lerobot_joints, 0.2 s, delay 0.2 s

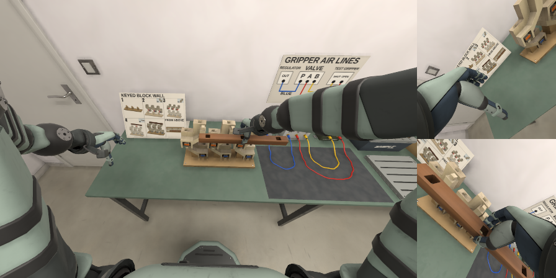R joints 163 -4 8 121 -2 -5 11, 497 -121 328, -1 11 -99, 100 2 0, 24, tips 13 20 105, 17 56 105, 3 56 105, -11 56 102. L joints 159 -10 -49 131 -44 -4 -21, 419 334 329, 0 0 -100, -100 0 0, 79, tips 13 7 104, 17 -85 105, 3 -85 106, -11 -86 102. Torso joints 796. Base. Camera 132 2 728, 67 1 -75, 2 -100 0
{"right_j1.pos": 163.2, "right_j2.pos": -4.3, "right_j3.pos": 8.0, "right_j4.pos": 120.7, "right_j5.pos": -1.9, "right_j6.pos": -4.7, "right_j7.pos": 11.4, "right_grip.pos": 30, "right_thumb_x.pos": 12.7, "right_thumb_y.pos": 19.5, "right_thumb_z.pos": 104.6, "right_index_x.pos": 17.0, "right_index_y.pos": 56.1, "right_index_z.pos": 105.4, "right_middle_x.pos": 3.2, "right_middle_y.pos": 56.1, "right_middle_z.pos": 105.1, "right_ring_x.pos": -10.9, "right_ring_y.pos": 56.2, "right_ring_z.pos": 101.9, "left_j1.pos": 159.0, "left_j2.pos": -9.7, "left_j3.pos": -49.0, "left_j4.pos": 131.3, "left_j5.pos": -44.4, "left_j6.pos": -3.6, "left_j7.pos": -21.5, "left_grip.pos": 98, "left_thumb_x.pos": 13.0, "left_thumb_y.pos": 6.7, "left_thumb_z.pos": 104.4, "left_index_x.pos": 17.5, "left_index_y.pos": -84.8, "left_index_z.pos": 105.4, "left_middle_x.pos": 3.0, "left_middle_y.pos": -85.2, "left_middle_z.pos": 105.7, "left_ring_x.pos": -10.9, "left_ring_y.pos": -85.9, "left_ring_z.pos": 102.2, "t1.pos": 796.3, "forward.pos": 0.0, "left.pos": 0.0, "turn_left.pos": 0.0}

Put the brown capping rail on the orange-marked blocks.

{"right_j1.pos": 158.0, "right_j2.pos": -5.3, "right_j3.pos": 8.4, "right_j4.pos": 106.9, "right_j5.pos": -1.7, "right_j6.pos": -13.2, "right_j7.pos": 11.8, "right_grip.pos": 12, "right_thumb_x.pos": 13.9, "right_thumb_y.pos": 35.5, "right_thumb_z.pos": 100.0, "right_index_x.pos": 17.2, "right_index_y.pos": 47.0, "right_index_z.pos": 102.8, "right_middle_x.pos": 3.4, "right_middle_y.pos": 50.6, "right_middle_z.pos": 103.2, "right_ring_x.pos": -10.7, "right_ring_y.pos": 54.5, "right_ring_z.pos": 101.4, "left_j1.pos": 159.0, "left_j2.pos": -9.7, "left_j3.pos": -49.0, "left_j4.pos": 131.2, "left_j5.pos": -44.4, "left_j6.pos": -3.6, "left_j7.pos": -21.4, "left_grip.pos": 98, "left_thumb_x.pos": 12.9, "left_thumb_y.pos": 7.4, "left_thumb_z.pos": 104.9, "left_index_x.pos": 17.5, "left_index_y.pos": -84.8, "left_index_z.pos": 105.3, "left_middle_x.pos": 3.0, "left_middle_y.pos": -85.1, "left_middle_z.pos": 105.7, "left_ring_x.pos": -11.0, "left_ring_y.pos": -85.9, "left_ring_z.pos": 102.2, "t1.pos": 796.3, "forward.pos": 0.0, "left.pos": 0.0, "turn_left.pos": 0.0}
